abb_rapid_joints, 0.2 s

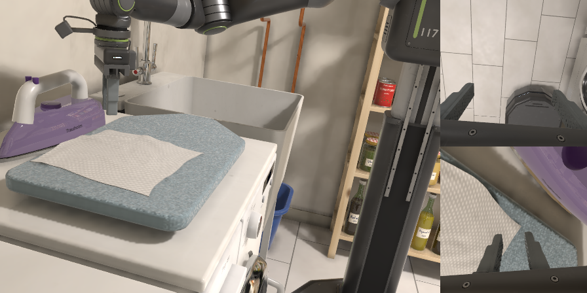R joints 15 67 66 64 -94 31, 434 -663 101, 0 0 -100, -76 -65 0, 30. L joints 47 11 66 13 -112 7, 641 234 82, 0 0 -100, 0 -100 0, 110. Torso joints 770. Camera 1178 -245 334, -92 -22 -33, -28 95 11
T_ROB_R: MoveAbsJ [15.1,67.1,66.2,64.0,-94.3,31.4], vmax, fine, tool0;
T_ROB_R: g_MoveTo 30.3;
T_ROB_L: MoveAbsJ [47.0,10.7,65.8,12.7,-111.6,7.5], vmax, fine, tool0;
T_ROB_L: g_MoveTo 110.0;
Set_torso [769.9];

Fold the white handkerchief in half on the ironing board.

T_ROB_R: MoveAbsJ [15.0,65.4,62.8,63.4,-92.0,27.7], vmax, fine, tool0;
